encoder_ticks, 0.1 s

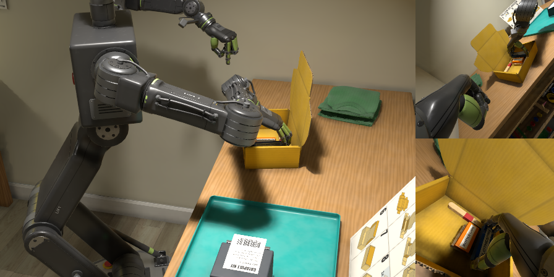R joints 75 28 -96 110 36 -86 97, 480 -62 889, 1 1 -100, 99 -17 0, 85, tips 14 -4 125, 21 96 126, 4 97 125, -13 92 122, -28 93 107. L joints 58 90 -62 119 107 -37 -25, 426 297 1021, 19 -18 -97, -70 67 -26, 0, tips 21 -44 81, 18 -48 125, 6 -43 74, -10 -40 67, -22 -38 60. Torso joints 443. Base. Camera 67 -1422 1732, 14 85 -50, 98 -17 -2
2904,2365,961,3297,2458,1074,3156,85,14,-4,125,21,96,126,4,97,125,-13,92,122,-28,93,107,2713,3073,1342,3405,3270,1625,1767,0,21,-44,81,18,-48,125,6,-43,74,-10,-40,67,-22,-38,60,443,0,0,2048

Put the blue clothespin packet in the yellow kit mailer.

2894,2361,943,3283,2441,1092,3166,71,14,3,125,21,92,126,4,94,125,-12,91,122,-28,93,108,2714,3072,1342,3404,3271,1625,1767,0,21,-44,81,17,-48,125,6,-43,74,-10,-40,66,-22,-38,60,443,0,0,2048
